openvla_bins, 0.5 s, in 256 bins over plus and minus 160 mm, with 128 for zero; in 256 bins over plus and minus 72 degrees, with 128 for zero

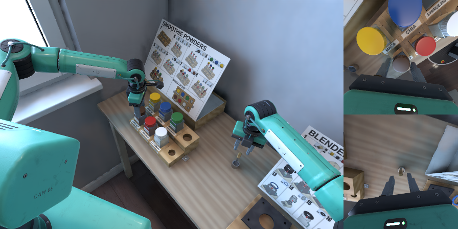R 270 132 839, -3 66 75, 90 35 -27, 36. L -139 -22 965, -2 66 75, -17 74 -65, 57. Base. Camera 1624, 2 -66 -75

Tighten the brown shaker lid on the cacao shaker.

128 128 128 128 128 128 84 128 128 128 128 128 127 118 128 128 128
